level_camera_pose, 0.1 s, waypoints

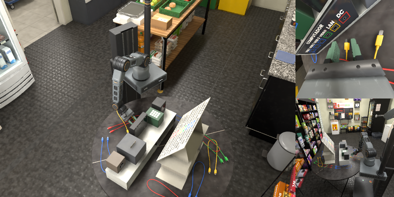R -88 1475 1184, 70 55 -46, -71 42 -57, 34. Base. Camera 1535, 1 72 70, 100 -1 0
R478869546570555454429542443034 B500500500

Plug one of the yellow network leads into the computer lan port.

R479868547566551445429519432034
